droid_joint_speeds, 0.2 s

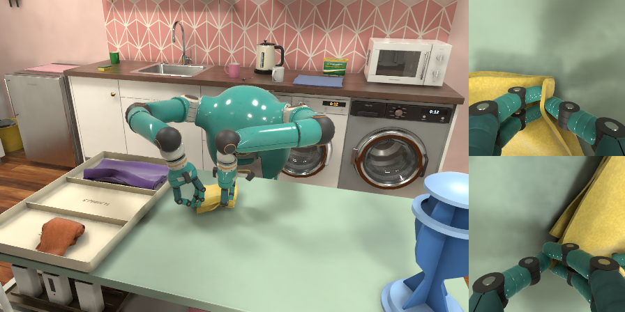R joints 130 43 -81 67 -65 89 92, 585 -19 830, -17 20 -96, -75 61 26, 0, tips 0 -3 143, 12 4 144, -12 10 146. L joints 130 52 -84 83 -63 92 66, 533 75 826, -23 -8 -97, 96 12 -24, 1, tips 0 7 142, 12 -10 145, -12 -11 145. Torso joints 281. Base. Camera 1433 367 1408, -88 -26 -41, -29 96 1

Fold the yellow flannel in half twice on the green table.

[0.00, -0.02, 0.00, -0.13, 0.00, 0.05, -0.11, 0.87, 0.000, -0.041, 0.009, 0.000, 0.024, 0.007, 0.000, 0.025, 0.009, 0.00, 0.00, 0.00, 0.00, 0.00, 0.00, 0.00, 1.00, 0.000, 0.000, 0.000, 0.000, 0.000, 0.000, 0.000, 0.000, 0.000, 0.000, 0.000, 0.000, 0.00]
